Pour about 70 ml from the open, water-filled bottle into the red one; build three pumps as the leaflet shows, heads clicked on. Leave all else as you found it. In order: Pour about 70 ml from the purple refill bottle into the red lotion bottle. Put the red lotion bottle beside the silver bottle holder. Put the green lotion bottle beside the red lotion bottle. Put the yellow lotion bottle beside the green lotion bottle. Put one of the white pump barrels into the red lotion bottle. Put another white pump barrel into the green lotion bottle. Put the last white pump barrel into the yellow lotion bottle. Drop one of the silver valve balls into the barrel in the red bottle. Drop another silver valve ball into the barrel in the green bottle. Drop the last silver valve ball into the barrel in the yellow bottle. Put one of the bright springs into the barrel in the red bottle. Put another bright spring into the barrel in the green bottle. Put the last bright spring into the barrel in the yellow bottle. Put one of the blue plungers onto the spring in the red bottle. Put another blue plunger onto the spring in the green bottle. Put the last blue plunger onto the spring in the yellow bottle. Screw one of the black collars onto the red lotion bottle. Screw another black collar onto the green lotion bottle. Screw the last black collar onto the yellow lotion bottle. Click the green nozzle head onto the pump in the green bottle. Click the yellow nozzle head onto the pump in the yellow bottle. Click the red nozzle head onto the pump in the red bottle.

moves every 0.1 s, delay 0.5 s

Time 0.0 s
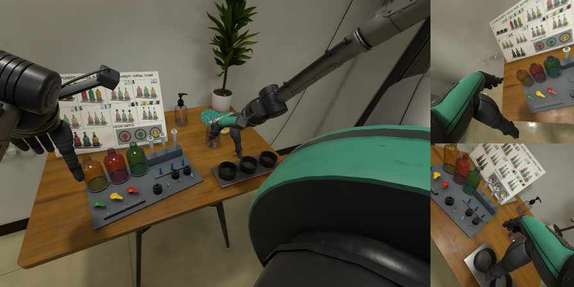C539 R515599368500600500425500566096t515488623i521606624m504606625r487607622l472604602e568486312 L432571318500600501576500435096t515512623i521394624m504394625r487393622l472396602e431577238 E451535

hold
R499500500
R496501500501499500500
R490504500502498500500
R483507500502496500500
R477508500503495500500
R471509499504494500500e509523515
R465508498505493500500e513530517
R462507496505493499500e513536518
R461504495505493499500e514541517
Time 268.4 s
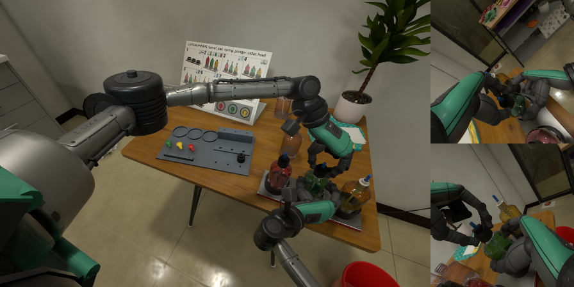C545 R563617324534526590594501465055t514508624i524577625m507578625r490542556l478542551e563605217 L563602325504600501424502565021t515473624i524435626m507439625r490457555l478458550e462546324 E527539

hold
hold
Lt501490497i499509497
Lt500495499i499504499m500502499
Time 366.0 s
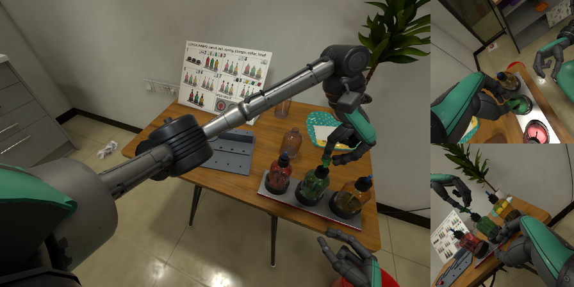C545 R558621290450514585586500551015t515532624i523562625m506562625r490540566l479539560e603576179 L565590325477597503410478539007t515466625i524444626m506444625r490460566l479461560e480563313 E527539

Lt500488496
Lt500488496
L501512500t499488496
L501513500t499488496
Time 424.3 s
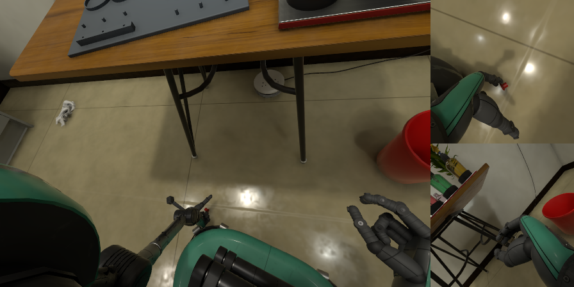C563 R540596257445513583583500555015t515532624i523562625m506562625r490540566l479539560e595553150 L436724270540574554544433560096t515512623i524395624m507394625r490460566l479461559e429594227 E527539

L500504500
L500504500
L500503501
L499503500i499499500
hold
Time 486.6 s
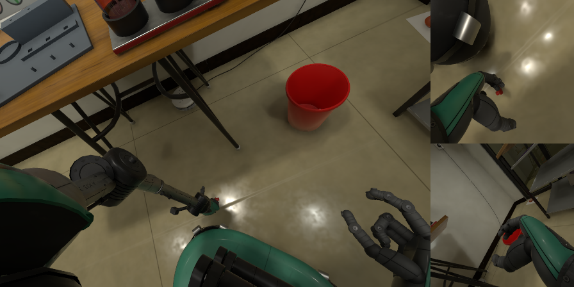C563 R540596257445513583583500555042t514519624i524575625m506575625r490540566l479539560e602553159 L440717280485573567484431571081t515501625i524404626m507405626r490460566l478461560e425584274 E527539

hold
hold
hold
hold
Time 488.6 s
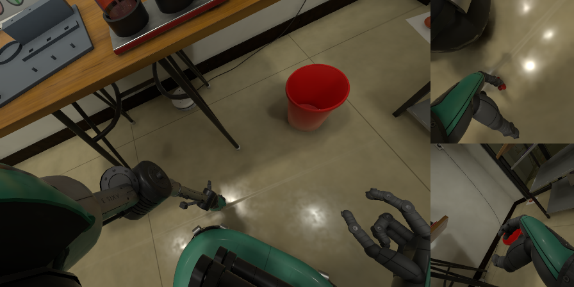C563 R540597257445513583584500555042t514519624i524575625m506575625r490540566l479539560e602553159 L444725284486574566486433572096t515512623i523400626m507394626r490460566l478461560e438590268 E527539

Li501484494
R500499500 L500499496500500500500i500502501
L499495495i499506502
Li499507503
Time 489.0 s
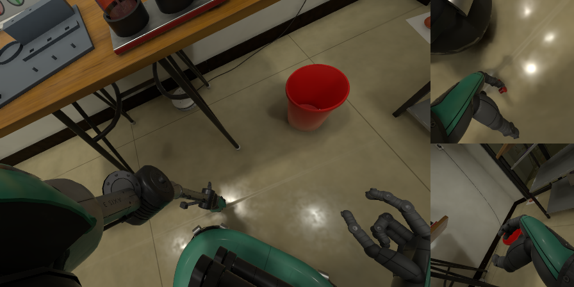C563 R540597257445513583584500555042t514519624i524575625m506575625r490540566l479539560e601553159 L444726283486576563486435575096t515512623i523407628m507394626r490460566l478461560e439591266 E527539

Li499504502
hold
Lt500502500i500499500m500498500
L499495499499500501500t500503499m500497499
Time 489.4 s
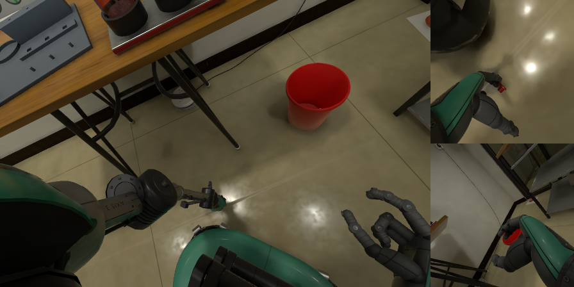C563 R540596257445513583583500555042t514519624i524575625m506575625r490540566l479539560e602552159 L444727282487576563486435575096t515510624i525389622m507396626r490460566l478461560e439591264 E527539

L499488499
L499481500m500499500
L500476500e473482524
L500474499e475481522
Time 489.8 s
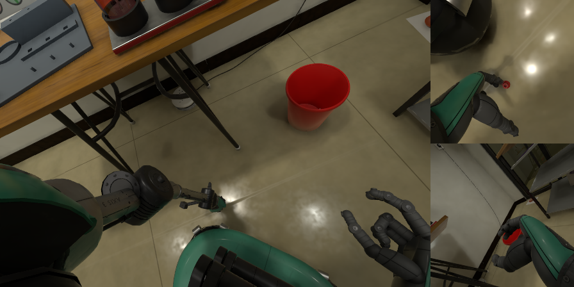C563 R540596257445513583583500555042t514519624i524575625m506575625r490540566l479539560e602553159 L444726282486576563486435575096t515509624i524396625m507397626r490460566l478461560e438591265 E527539

L499476499e478483517
L499485500e487490510
hold
hold
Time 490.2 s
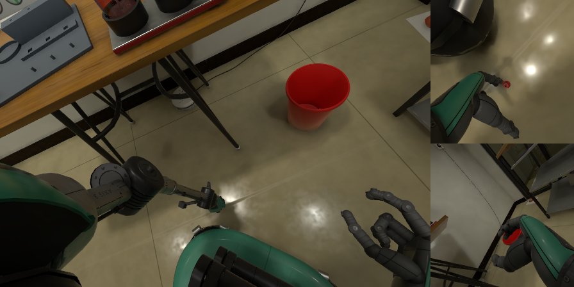C563 R540596257445513583583500555042t514519624i524575625m506575625r490540566l479539560e602553159 L444722282486577563486436575096t515512623i524396625m507394625r490460566l478461560e432588271 E527539

L500500499
B500500499
B500500490
B500500473
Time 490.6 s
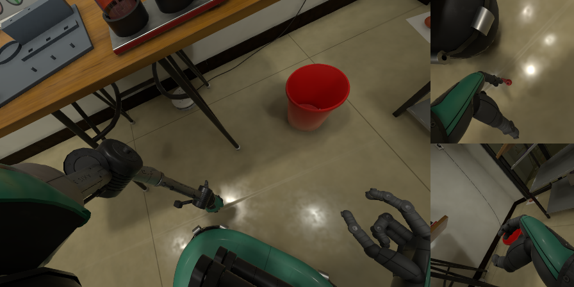C563 R540597257445513583584500555042t514519624i524575625m506575625r490540566l479539560e602553159 L444713282486576563486436575096t515512623i524396625m507394625r490460566l478461560e423581278 E527539

B500500455
B500500444
B500500441
B500500447
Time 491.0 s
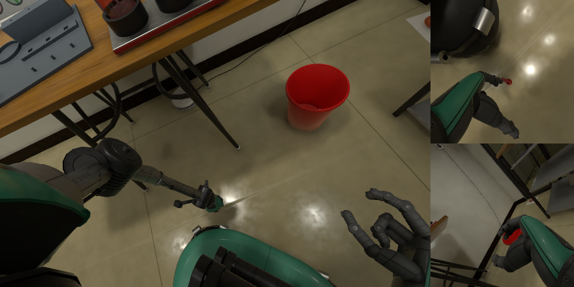C563 R540597257445513583584500555042t514519624i524575625m506575625r490540566l479539560e602553159 L444713282486576563486436575096t515512623i524396625m507394625r490460566l478461560e423581278 E527539

B500500460
B500500479
hold
hold
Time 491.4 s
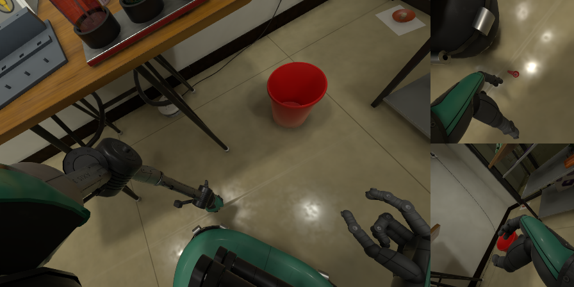C563 R540597257445513583584500555042t514519624i524575625m506575625r490540566l479539560e602553159 L444713282486576563486436575096t515512623i524396625m507394625r490460566l478461560e423581278 E527539

hold
hold
Lt510493502i500494498m500498500
Lt543467499i501483492m499489498r500501512l501501503
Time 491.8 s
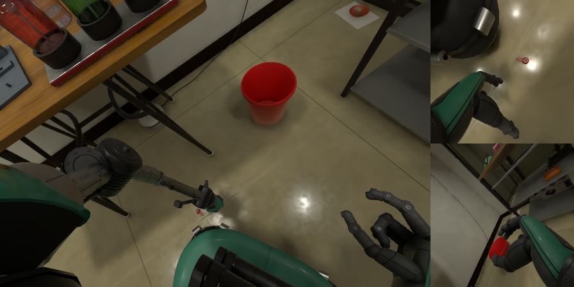C563 R540597257445513583583500555042t514519624i524575625m506575625r490540566l479539560e602553159 L444713282486576563486436575096t515512623i524396625m507394625r490460566l478461560e423581278 E527539

Lt559437483i503468480m499478495r497484541l498496524
Lt544416463i502471479m498466486r493437551l490466543
Lt499416453i502482484m498469483r493403522l485427529
Lt480444467m499478484r494416489l485423499
Lt480473483i501495494r499457478l488453482
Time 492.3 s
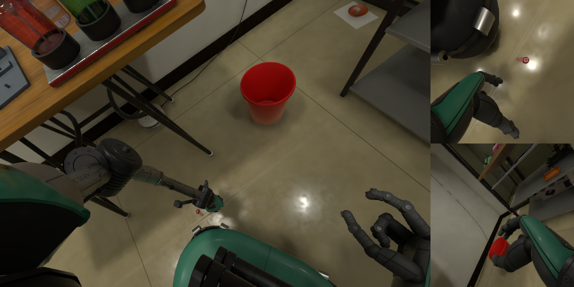C563 R540597257445513583583500555042t514519624i524575625m506575625r490540566l479539560e602553159 L444713282486576563486436575096t517511623i524395624m507393626r490460566l478461560e423581278 E527539

Li500494493m500495495
Lt496498500m500497496r501495495l498495495
L492498500501497500500t498499500
L482497500502492499500m500498497
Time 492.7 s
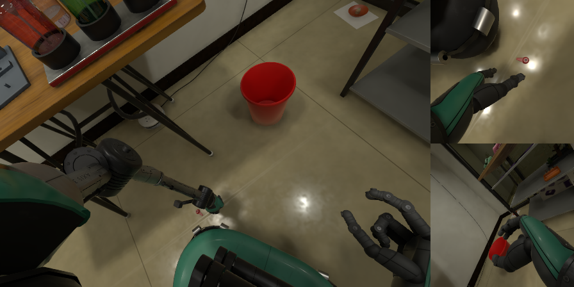C563 R540597257445513583584500555042t514519624i524575625m506575625r490540566l479539560e602553159 L444713282486576563486436575048t577423591i526364605m505358613r483400622l473426605e424581278 E527539

L473496500502488499500m500498498
L470496500502487499500i501497496
L465496499503485499500
L462496498504483498500t501500500m500499498
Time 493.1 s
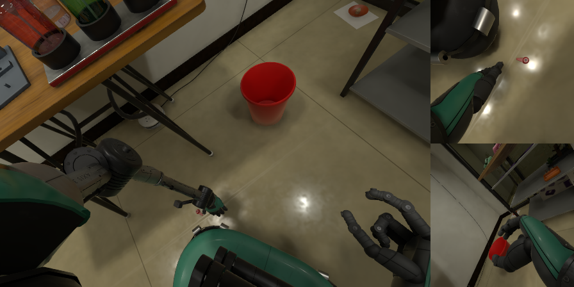C563 R540597257445513583584500555042t514519624i524575625m506575625r490540566l479539560e602553159 L444713282486577563486436575028t557397575i526361602m504347603r482357600l461379587e423581278 E527539

L461497497504482498500
L460498497503482498500t499500500m500501501
L461500496503483498500t497499500i500497496
L462501496504483499500
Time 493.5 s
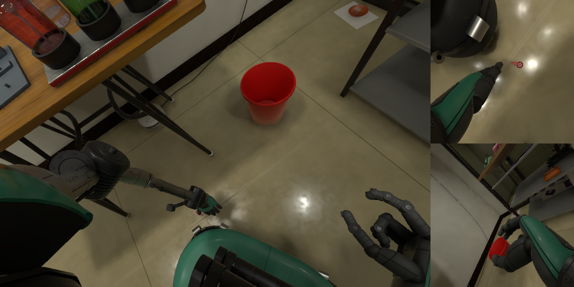C563 R540597257445513583583500555042t514519624i524575625m506575625r490540566l479539560e602553159 L434712282478575562475434571028t556396575i526360601m504346602r483355598l460377585e416579277 E527539

L466502495504484499500t499499500
L469503496503485499500t501500500
L473503496503487499500
L479502496502489499500t501500500
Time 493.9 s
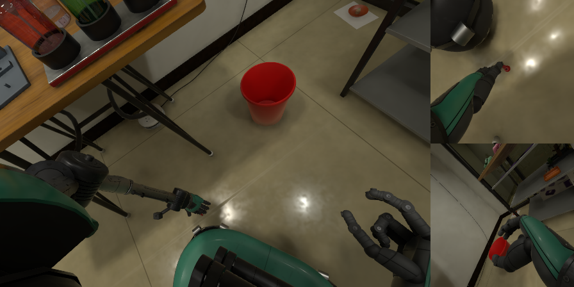C563 R540597257445513583583500555042t514519624i524575625m506575625r490540566l479539560e602553159 L418711281464573558456432559029t557397574i527360601m504345600r483355598l460377585e406577271 E527539

L487501497501493499500t502501500
hold
hold
Lt499499500
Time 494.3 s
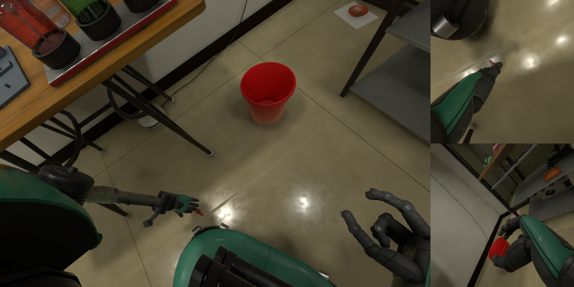C563 R540597257445513583583500555042t514519624i524575625m506575625r490540566l479539560e602553159 L403711279452571551443430543028t555396574i526360601m504347602r483355598l460377585e401577264 E527539

hold
L506504496
L513509492
L514511491
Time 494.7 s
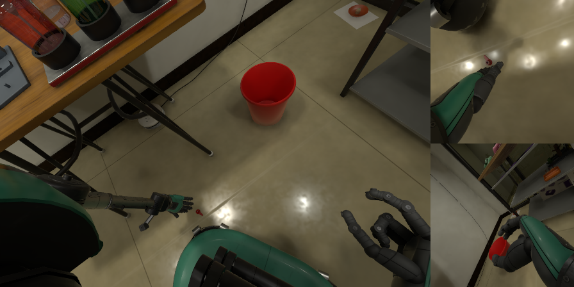C563 R540597257445513583583500555042t514519624i524575625m506575625r490540566l479539560e602553159 L396712278447571547438430535028t557397574i526360601m504347602r483355598l460377585e399577261 E527539

L511511494
L506510497
L503509499
L500508500
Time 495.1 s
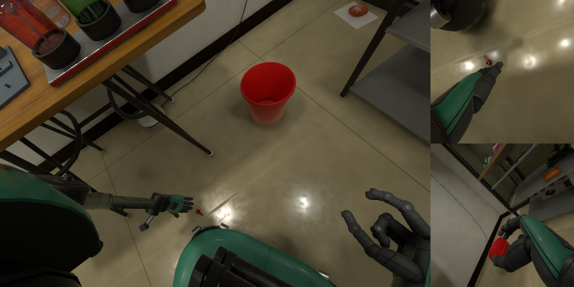C563 R540597257445513583583500555042t514519624i524575625m506575625r490540566l479539560e602553159 L396712278447571547438430535028t556396574i526360601m504347602r483355598l460377585e400578260 E527539

L500507500
L502504501
L504502503
L506501505
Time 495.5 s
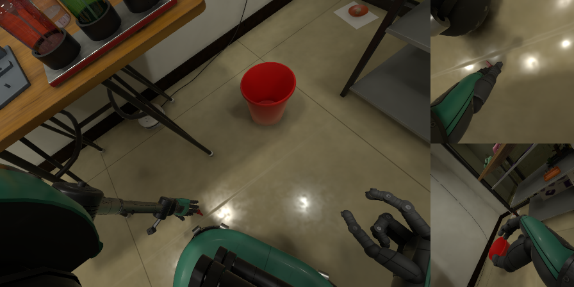C563 R540597257445513583584500555042t514519624i524575625m506575625r490540566l479539560e602553159 L402717275447571547438430535028t556396574i526360601m504347602r483355598l460377585e405582258 E527539

L507500505m499500499
L506501505
L506502505m499500500
L506502505m499501501
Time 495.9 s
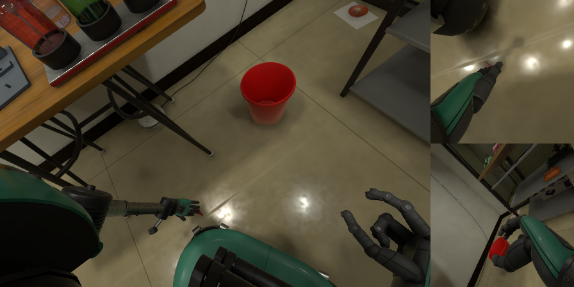C563 R540597257445513583584500555042t514519624i524575625m506575625r490540566l479539560e602553159 L402720275448572547437431536028t556396574i526360601m504346602r483355598l460377585e408585257 E527539

L505503504
L504504504m502501502
L504504504m503502502
L505502504501500501500m501500500
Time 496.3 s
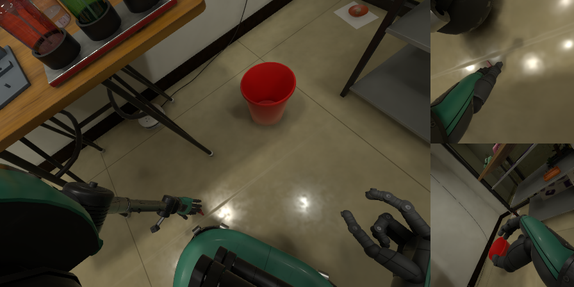C563 R540597257445513583584500555042t514519624i524575625m506575625r490540566l479539560e602553159 L404720276448572547437431536028t556396574i526360601m505346601r483355598l460377585e409585258 E527539

L505501503i500497496
L506500504i500497495
L507499505i499496495
L506497505i499496494
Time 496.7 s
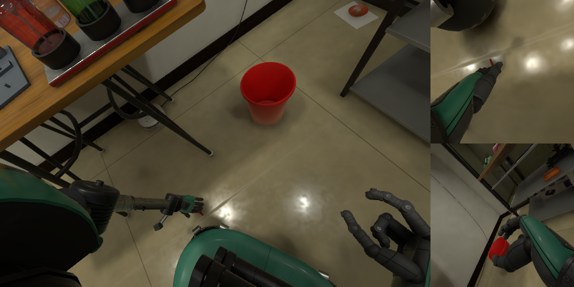C563 R540597257445513583583500555042t514519624i524575625m506575625r490540566l479539560e602553159 L406721278448572547437431536028t556396574i526360601m503347602r483355598l460377585e412586259 E527539

L505494504i499496494
L504488503i500499498
L502481502i500500499
L494480501i501500500
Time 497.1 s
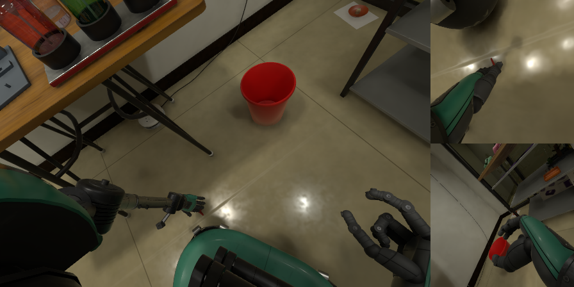C563 R540597257445513583584500555042t514519624i524575625m506575625r490540566l479539560e602553159 L408721279448571547437431536028t556396574i528359601m504347602r483355598l460377585e413586260 E527539

L486483500i501500500
L487490499i501497496
hold
L499499499
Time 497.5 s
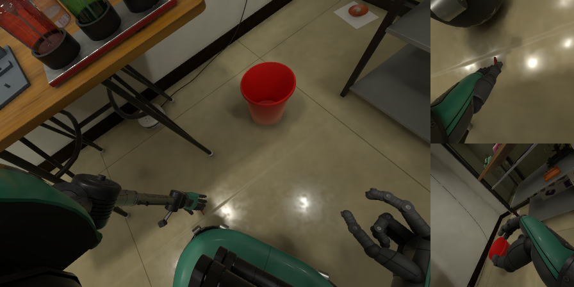C563 R540597257445513583584500555042t514519624i524575625m506575625r490540566l479539560e602553159 L411719281448571547438430535028t556396574i526358599m504347602r483355598l460377585e411584262 E527539

Li500497496
hold
Lt507505503i499500500m500501501
Lt521527516i499510509m501510509r500516513l500504504
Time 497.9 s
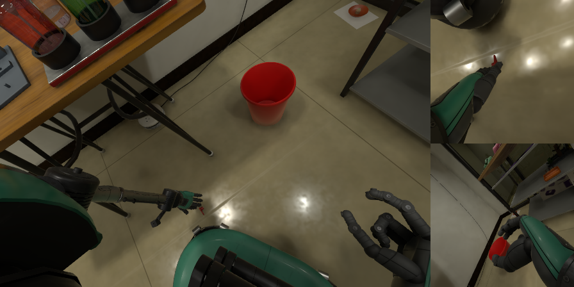C563 R540597257445513583583500555042t514519624i524575625m506575625r490540566l479539560e602553159 L407712281447571547438430535027t556396574i527360601m504347602r483355598l460377585e403578265 E527539

Lt518556535i498522518m502522517r503562522l504534519
Lt489581544i499524517m502536520r506596494l514572507
Lt443590533i499521511m501535513r506580457l517575475
Li499513506m500523506r502540452l509546459
Lt467531501r501508474
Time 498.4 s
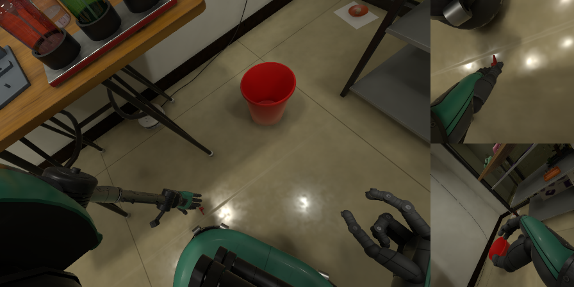C563 R540597257445513583584500555042t514519624i524575625m506575625r490540566l479539560e602553159 L407712281447571547438430535030t560399576i526361602m504348603r483356598l460377585e402578264 E527539

Lt489512497l504500490
Lt494504498m500501500r500500495l502500495
L505502497499502500500l501499496
L512504493497505500500r500500498e509504506
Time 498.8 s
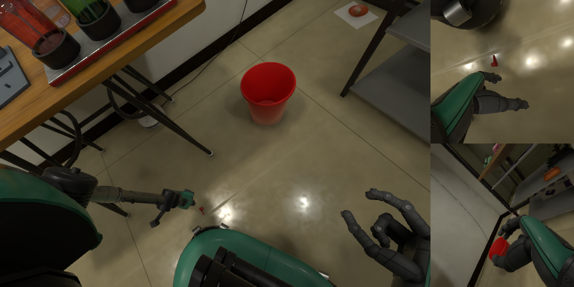C563 R540597257445513583584500555042t514519624i524575625m506575625r490540566l479539560e602553159 L407712281447571547438430535078t554479623i524388621m506384624r489452596l472449593e402578264 E527539

L517506490496507500500t499501500r500500499
L517506491496507501500
L517506489496507501500
L517505490496507501500
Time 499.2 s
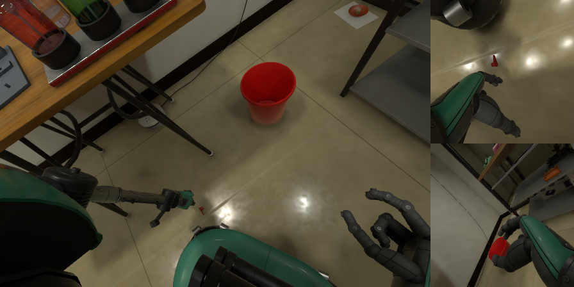C563 R540597257445513583583500555042t514519624i524575625m506575625r490540566l479539560e602553159 L407712281447571547438430535096t517511623i524394624m506393625r490460568l479462561e402578264 E527539

L518506489496507500500
L517506490496507500500
L517506490496507500500
L517505491496507501500
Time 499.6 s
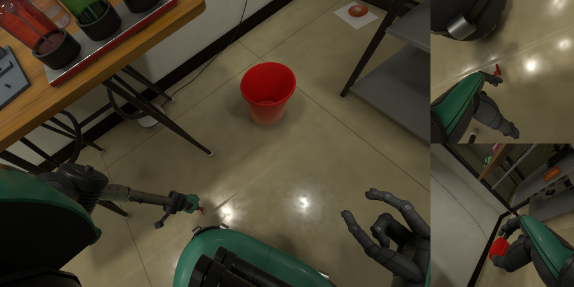C563 R540597257445513583584500555042t514519624i524575625m506575625r490540566l479539560e602553159 L414714277452573549442432545096t515513623i524394624m506394625r490460566l479461560e407580266 E527539

L512504493498505501500
L505501497499502500500
hold
hold
